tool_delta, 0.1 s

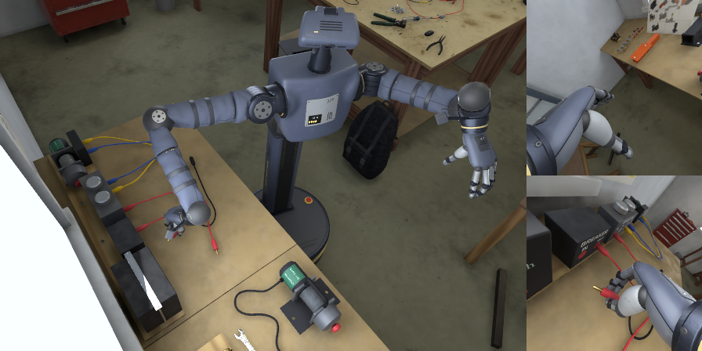R -249 1174 653, -5 100 -6, -77 0 64, 11, tips 15 33 124, 24 59 126, 7 60 125, -10 43 56, -22 42 51. L 577 787 626, 0 100 0, -36 0 93, 96, tips 15 12 123, 21 -106 124, 4 -106 125, -13 -107 122, -28 -104 102. Base. Camera 1248, 4 79 61, 100 -5 0

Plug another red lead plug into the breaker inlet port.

R503518506499500516489t503515495i498491497m499493497r500499500l501500500 B500500500
